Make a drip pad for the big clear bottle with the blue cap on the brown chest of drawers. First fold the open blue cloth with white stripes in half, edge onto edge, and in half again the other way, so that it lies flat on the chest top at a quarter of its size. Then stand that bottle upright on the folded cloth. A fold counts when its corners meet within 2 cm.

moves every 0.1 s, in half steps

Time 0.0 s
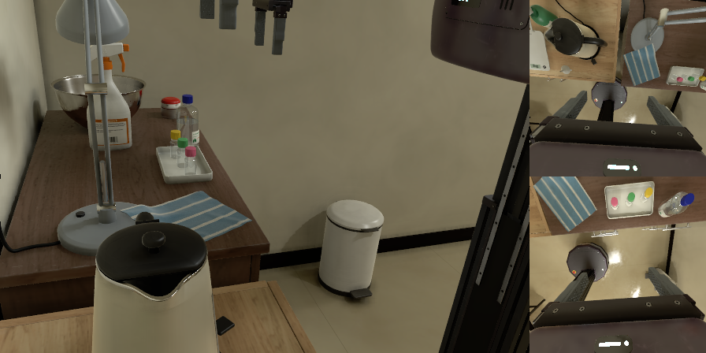C524 R505538506500600500469500595110e564456548 L485516411500600500469500595110e561428379

R504498498 L504498498
R504512496500502500500e492500498 L510498488500498500500
R502534492500506500500e486494496 L520498474498494498500
R504560488500510500500e474492492 L537500459496490494500
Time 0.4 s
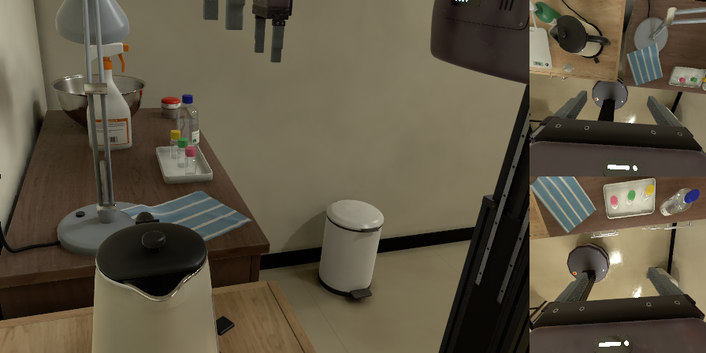C524 R505544505500600500472500596110e563455548 L488516407502600499466502594110e562427377

R504586482500516500500e460512495 L553500443496488492500
R504604476500518502500e448554503 L561500439496486492500
R502610472500520502500 L561498441494486492500
R497600466500520502500 L549496455496490492500
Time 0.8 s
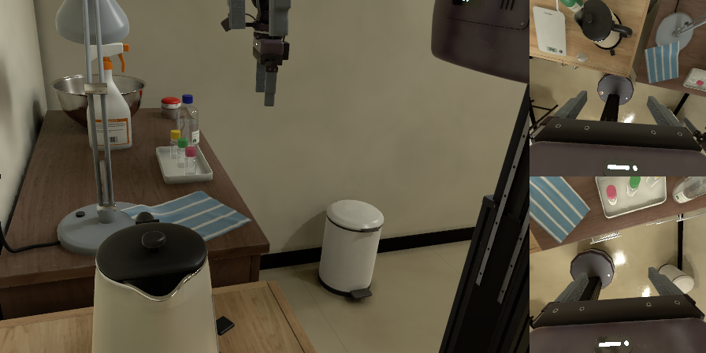C524 R505567500501600500486500599110e553465548 L500516394508600496457507590110e568422369

R489582458500516502500 L532498473498494494500
R485568452500514500500e470668485 L522500482498496496500
R481556448500514500500e463624467 L514500488
R471540439502510502500e449576459 L508498494500498500500
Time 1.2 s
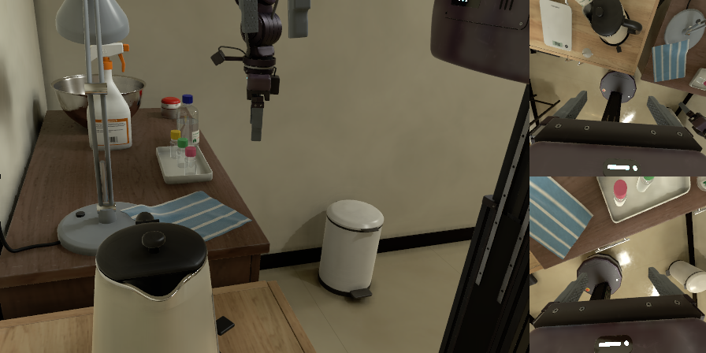C524 R500582489501600499497501600110e545497546 L504516392510599495455509589110e571420366

R469536439502508502500e447552457
R459532431500508502500e439542447
R451530419500510500500e427536433
R442526409500510500489e421528419
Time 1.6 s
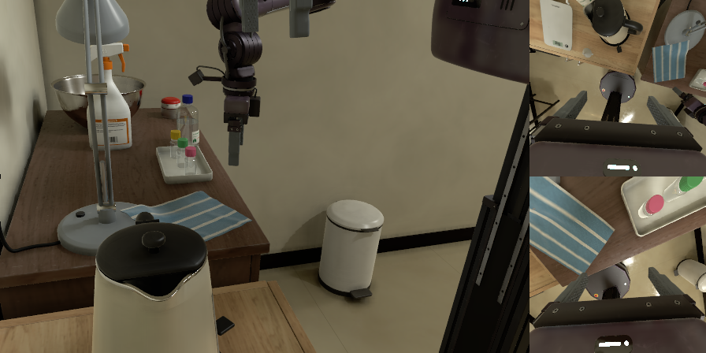C524 R490589473501600500504500600110e531507534 L504516391510599495454509588110e571420366

R440526405500510500500e422514411
R440524403500512502500e424496407 L502500498
R440522401500512502500e428486399
R446524413500510502500e446494403
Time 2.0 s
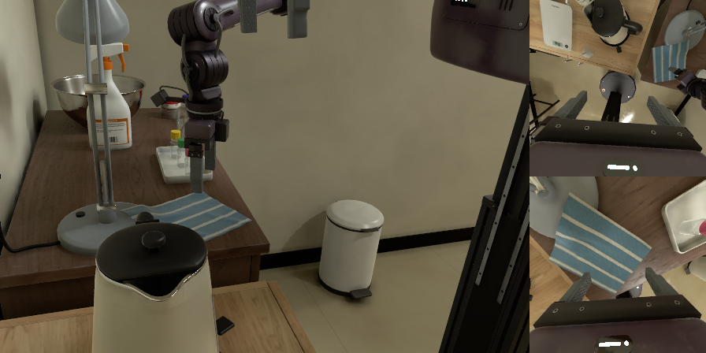C524 R475595451501600500513500599099e514507513 L503516391510599495454509588110e571420366

R461530435500508502500
R481540460
R496550480
R504552492
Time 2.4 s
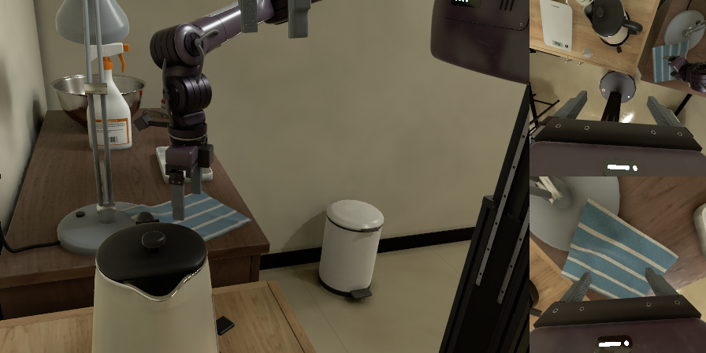C524 R471605443500600501515499599099e510510500 L504516391510599495454509588110e571420366

R506546498
R506532498
R504514498
hold
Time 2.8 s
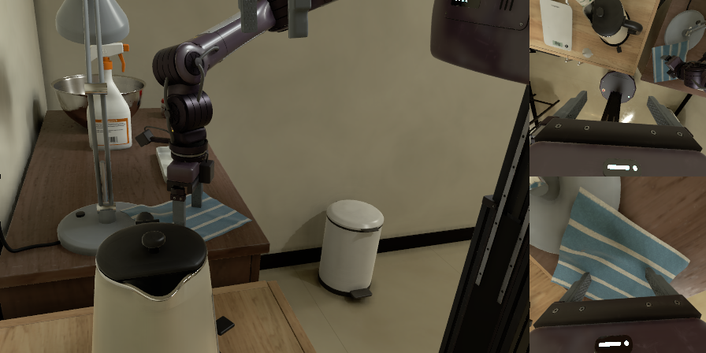C524 R471612443500600500515500599099e511513498 L503516391510599495454509588110e571420366

hold
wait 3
R504496498 L506498498
L508498496
R504496500
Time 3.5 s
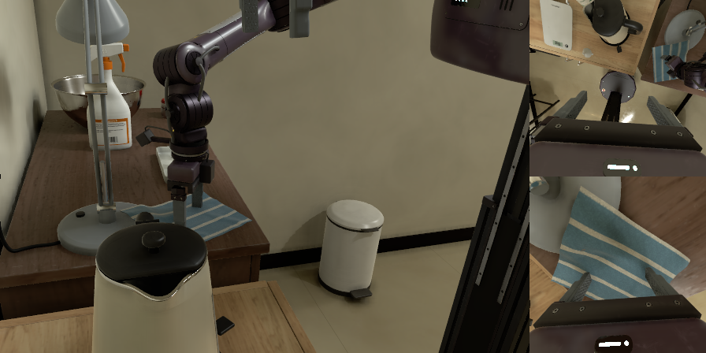C524 R471611443500600500515500599099e511513498 L504516391510599495454509588110e571420366

R504496500 L504498498
hold
hold
R502504500
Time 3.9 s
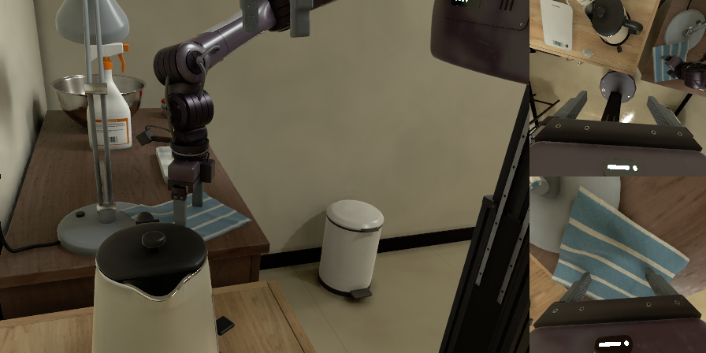C524 R471611443500600500515500599099e511513499 L504516391510599495454509588110e571420366

R502510498
R504510498
R504508500
hold
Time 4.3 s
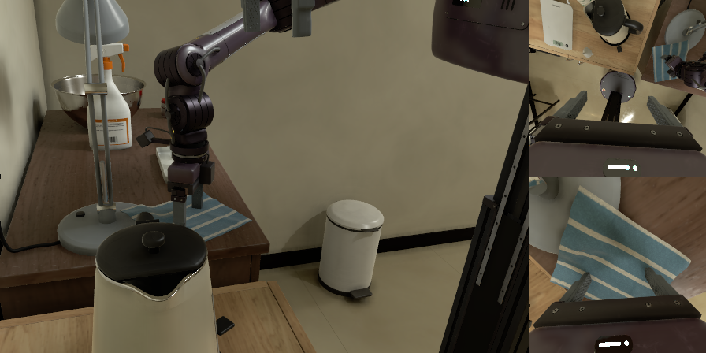C524 R471612443500600500515500599099e511514498 L504516391510599495454509588110e571420366

R506506500
R520506506500488500500
R536506515500474500500
R540504519502466500500
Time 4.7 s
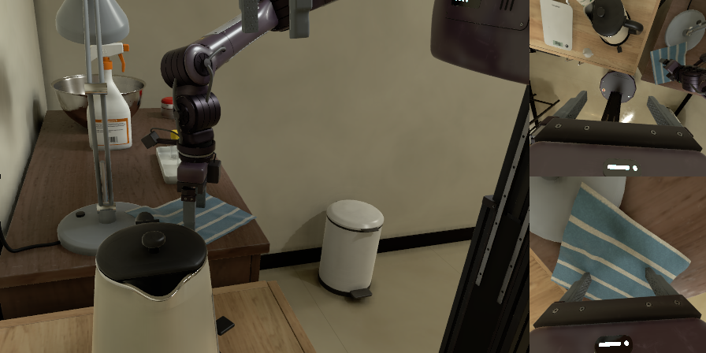C524 R475612444499600500502500600099e512513501 L504516391510599496454509588110e571420366

R536504519500464498500
R530506515500464498500
R526506512502462500500
R522506510500462500500
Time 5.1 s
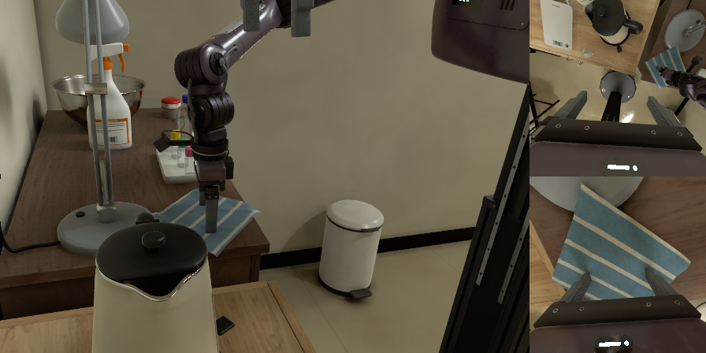C524 R480612447499600500474500597099e513512506 L504516391510599495454509588110e571420366

R518506510500464498500
R516506510502464498500
R514504508502462500500
R512504508500462500500
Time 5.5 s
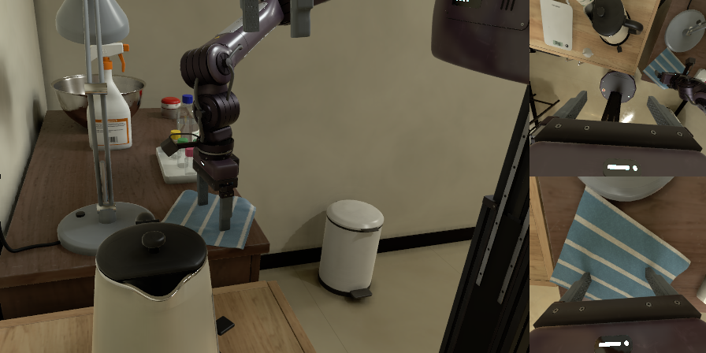C524 R483612448500600500449500586099e514511508 L504516391510599495454509588110e571420366

R510506508500462500500
R510504506502462500500
R508504504502462500500
R506504504500466500500
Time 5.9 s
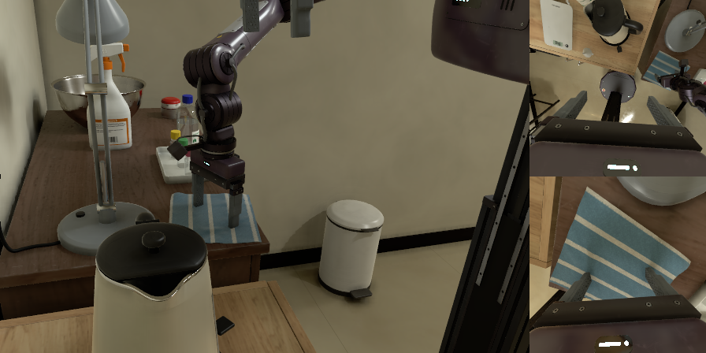C524 R483612449500600499427500569099e513510509 L504516391510599495454509588110e571420366

R506506504502470500500
R504506502502480500500
hold
hold
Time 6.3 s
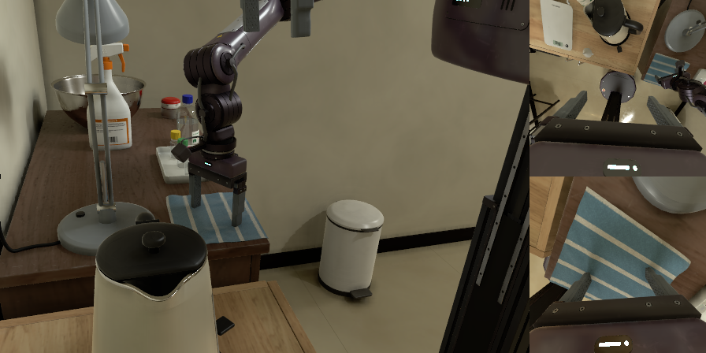C524 R484612450500600500420500560099e513509509 L504516391510599495454509588110e571420366

R504484498
R506472494502504500490
R508478478502518502480
R517490462504530502462
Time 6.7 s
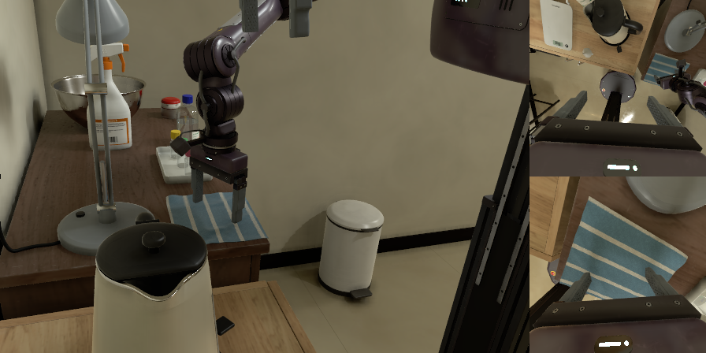C524 R485608447499600501426499568098e513509508 L504516391510599495454509588110e571420366

R521494450504536502500
R521498450504538504460
R519500450504538504465
R515498450504536502460
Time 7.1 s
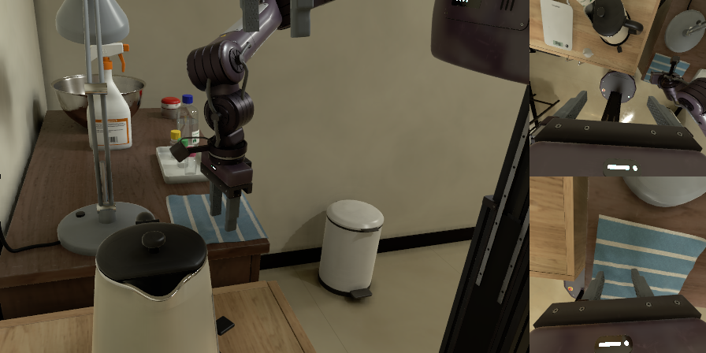C524 R488608435498600504449495586042e511513499 L504516391510599495454509588110e571420366

R517496450504536502472e489506444
R519498452504536502500e487494444
R513508468502524502500e493498458
R506518484502510502500
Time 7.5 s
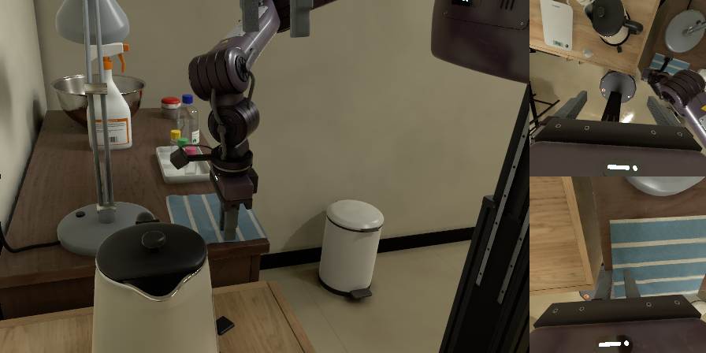C524 R491610427498600507468493595021e509513489 L504516391510599495454509588110e571420366

R504514496
hold
hold
hold
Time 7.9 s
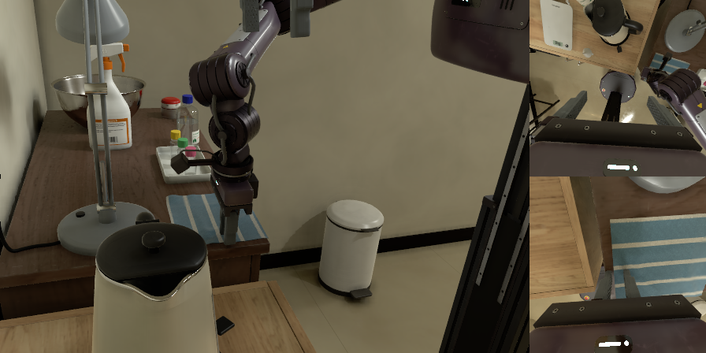C524 R491611427498600507469492595021e509514488 L504516391510599495454509588110e571420366

R498504498498504500500
R494508496498506500500
R496510498
R500508500
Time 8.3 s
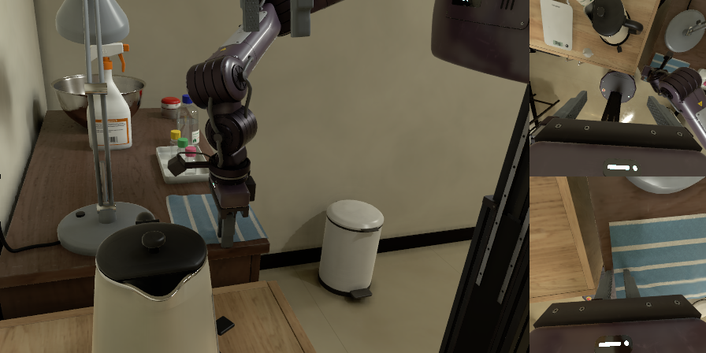C524 R490612427498600506471493596020e510514487 L504516391510599495454509588110e571420366

R500510500
hold
hold
R500508500
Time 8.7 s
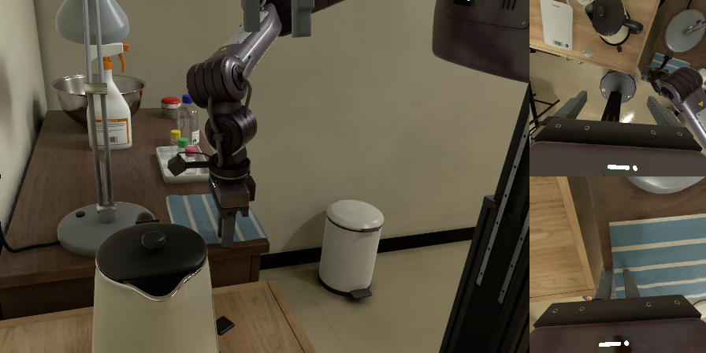C524 R490612426498600506471494596020e510515487 L504516391510599495454509588110e571420366

R500506502500500500494
hold
R500506504502500502488
hold
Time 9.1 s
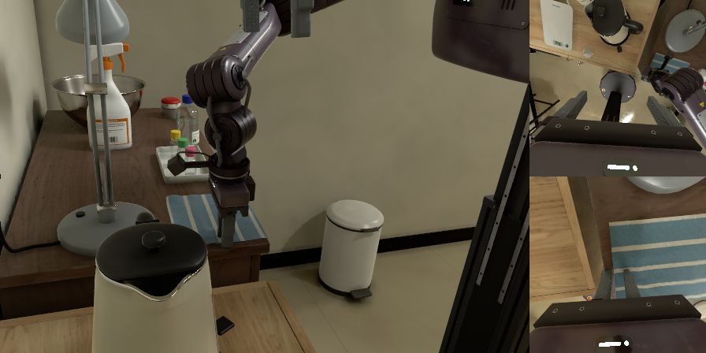C524 R490612426498600505471494596020e510515488 L504516391510599495454509588110e571420366

R500506506502500502479
hold
R502508508
hold
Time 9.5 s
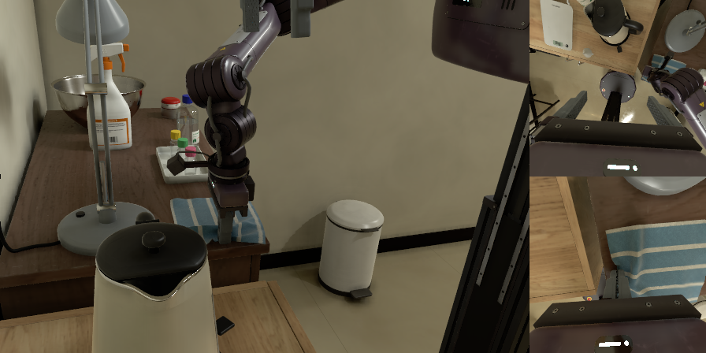C524 R490612427498600506471494596002e510514488 L504516391510599496454509588110e571420366

hold
R502508506
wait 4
R500488516500502500500
R496468528498504498500
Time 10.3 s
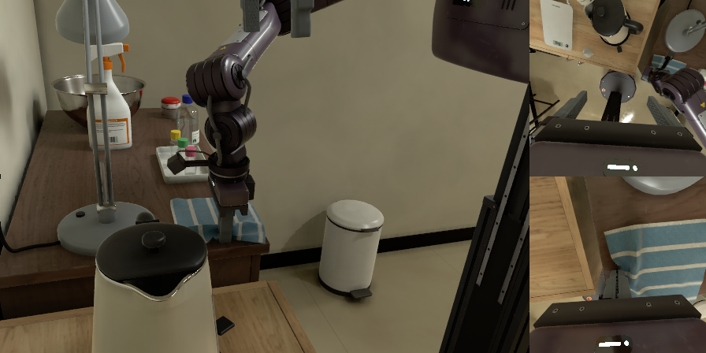C524 R489611428498600506472494596002e510514490 L504516391510599496454509588110e571420366

R489458540494502498500
R489460554494500498500
R487474564494500498500
R485490566494500498500
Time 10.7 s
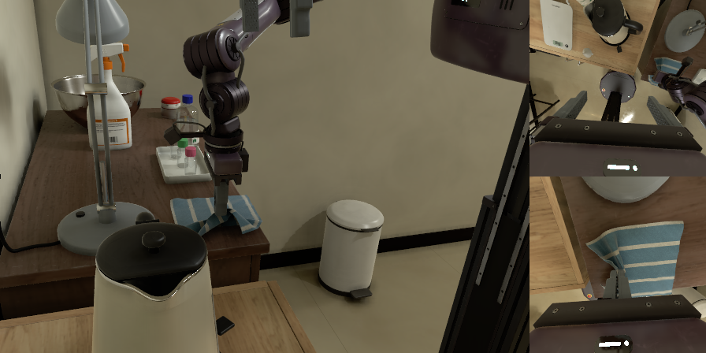C524 R486604440500600501473499596002e511510503 L504516391510599495454509588110e571420366

R485504566e513484548
R483510564 L502500498
R483512564
R483516566
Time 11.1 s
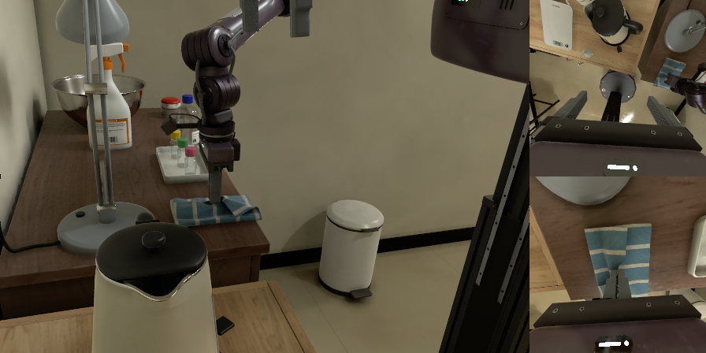C524 R482606454500600500473500596002e515507514 L504516391510599495454509588110e571420366

R485516556
R489516544
R493516534
R496514528
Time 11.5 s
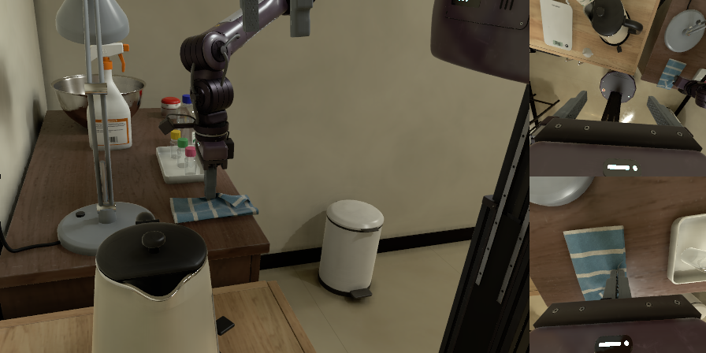C524 R479610465500600500473500596002e518507519 L504516391510599495454509588110e571420366

R498506516
hold
R502498498
hold
hold
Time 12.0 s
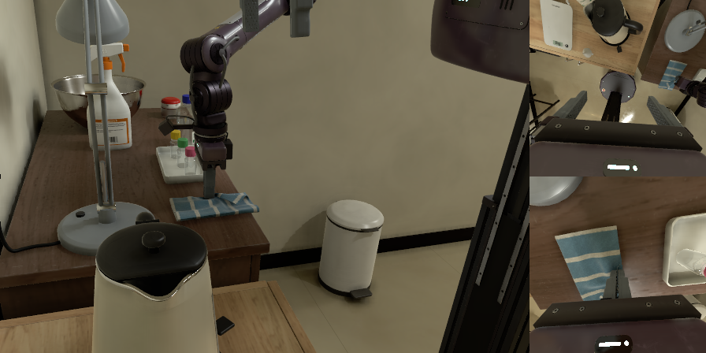C524 R478611467500600500473500596002e518507519 L504516391510599495454509588110e571420366

hold
R504498498500500500515
R504498498500500500507
hold
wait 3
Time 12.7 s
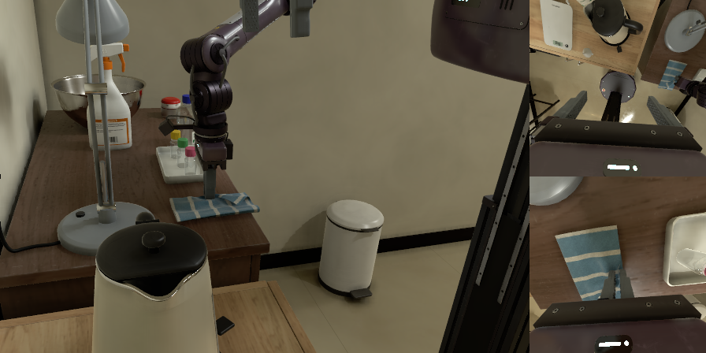C524 R478611467500600500473500596008e518507519 L504516391510599495454509588110e571420366

R502498502500500502508
R500498504
R500498508500500500500
R498498510
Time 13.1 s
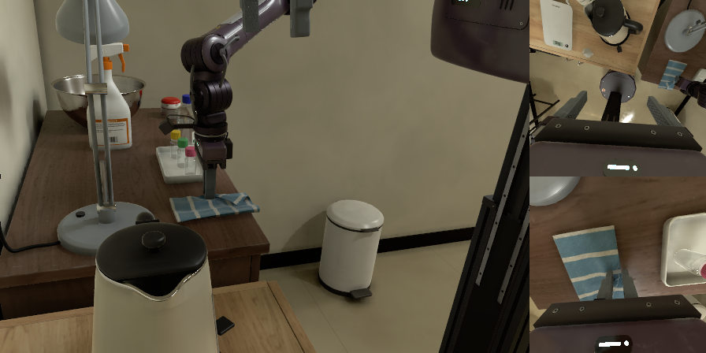C524 R478611469500600500473500596016e519506520 L504516391510599495454509588110e571420366

R498496510
R498494510
R498486512
R500474510
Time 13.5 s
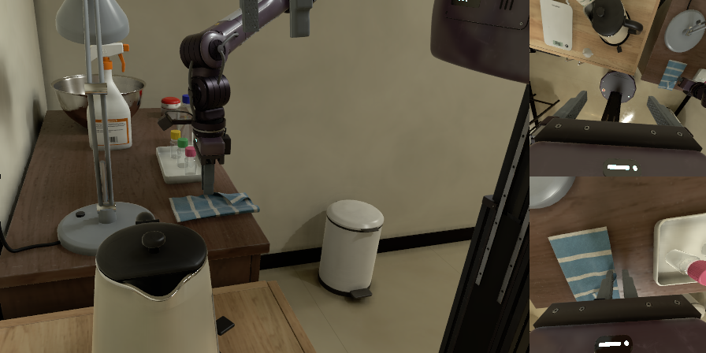C524 R477609471500600500473500596016e519505522 L504516391510599495454509588110e571420366

R502474506
hold
R502496500
hold
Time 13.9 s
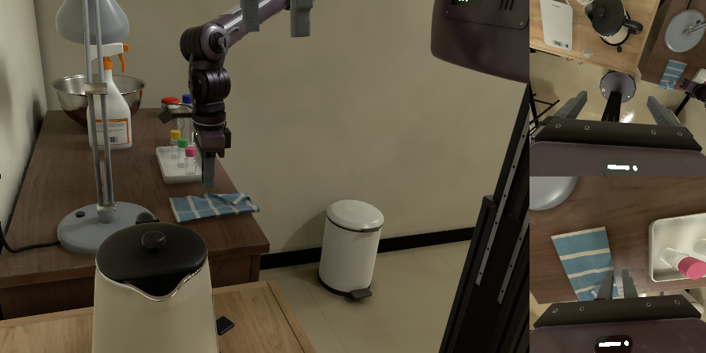C524 R477606472500600500473500596016e520504523 L504516391510599495454509588110e571420366

hold
R512490488500482500500
R522482476500462500500
R529484470500448500500e490490492
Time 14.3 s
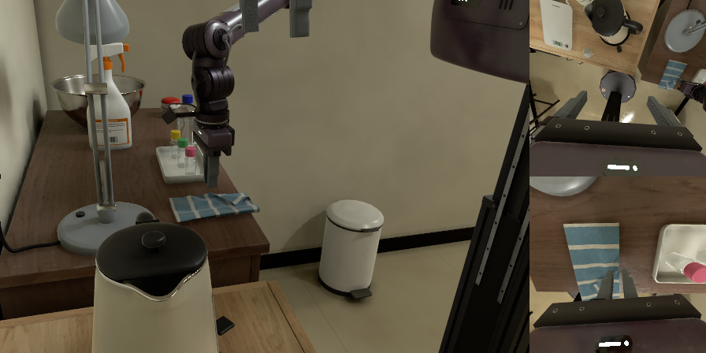C524 R480604469500600500455500589016e519503523 L504516391510599495454509588110e571420366

R531492469500442500500e488492488
R531496467500440500500e488496486
R531496465500440500500
R531496465500440500500
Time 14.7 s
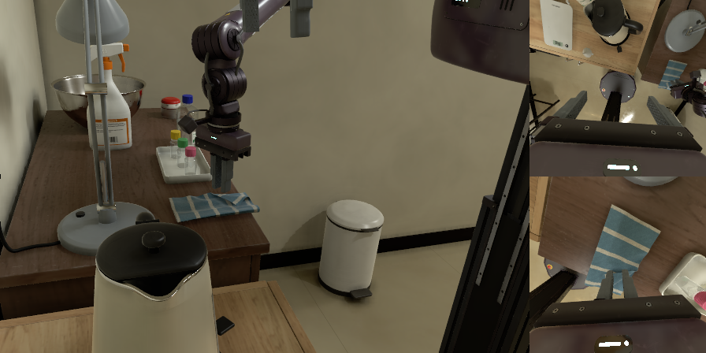C524 R486603461500600500419501559016e517502521 L504516391510599495454509588110e571420366

R531498467502440500500
R531500469500440502500
R529502470500442500500
R522518480500458500500
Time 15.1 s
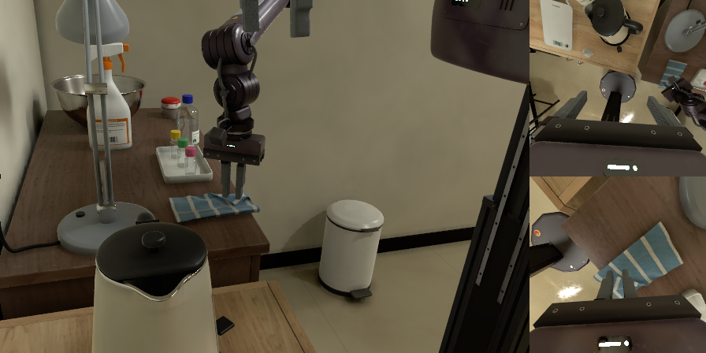C524 R492604455500600500402500518016e515503517 L504516391510599495454509588110e571420366

R514532494500478500500
R510532512500492500500
R508522528
R507510540
